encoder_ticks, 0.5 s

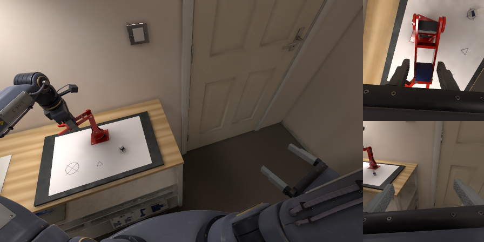R joints 77 -3 -22 140 57 93 13, 231 -336 274, 90 39 -19, 41 -91 9, 110. L joints 42 53 58 66 122 -82 -54, 576 353 162, 4 -10 -99, -91 -42 1, 50. Torso joints 530. Base. Camera 48 -13 738, 62 -11 -77, -17 -98 0
2926,2018,1802,3636,2701,3109,2201,110,2526,2651,2708,2803,3440,1119,1434,50,530,0,0,2048

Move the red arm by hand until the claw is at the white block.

2926,2018,1802,3636,2701,3109,2201,110,2527,2654,2706,2808,3438,1124,1437,27,530,0,0,2048
